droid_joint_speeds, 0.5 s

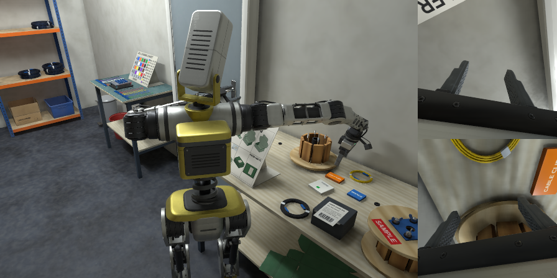R joints 59 91 -101 45 137 -64 -102, 228 -715 852, 16 13 -98, -66 75 -1, 100. L joints 73 10 -79 114 3 -43 34, 406 -205 1170, 50 -86 0, 71 41 57, 62. Torso joints 436. Base. Camera -932 86 1620, 88 -11 -46, -13 -99 -2

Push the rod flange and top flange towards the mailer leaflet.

[-0.02, -0.02, -0.02, -0.02, 0.03, 0.01, -0.02, 0.10, 0.00, 0.00, 0.00, 0.00, 0.00, 0.00, 0.00, 0.43, 0.000, 0.000, 0.000, 0.000]
